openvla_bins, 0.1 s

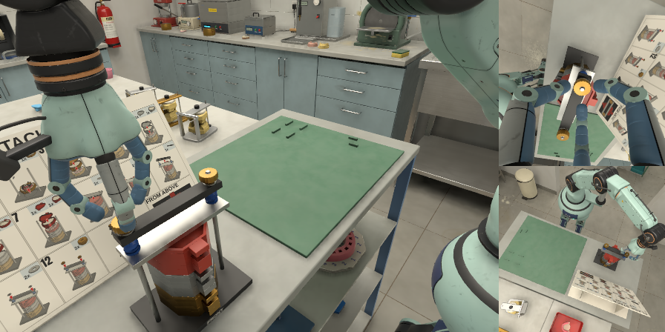R -155 50 370, 5 84 54, -57 -41 71, 38, tips 0 -27 146, 23 14 146, -24 14 146. Base. Camera 476, -5 -84 -53

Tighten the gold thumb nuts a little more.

128 132 130 128 128 128 69 128 128 128 128 128 128 128 128 128 128 128 128
